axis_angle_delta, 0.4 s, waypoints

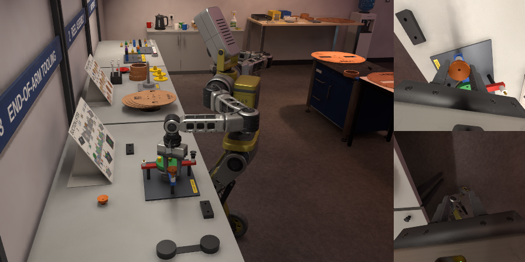R 199 -470 185, 0 0 -100, -80 -60 0, 42. L 114 556 133, 0 0 -100, 100 -1 0, 42. Base. Camera -326 1650 877, 27 -86 -43, -95 -31 2

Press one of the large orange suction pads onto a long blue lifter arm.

left position: 0.0 0.0 -0.9; gripper: 3.1
base: 0.0 0.0 0.0
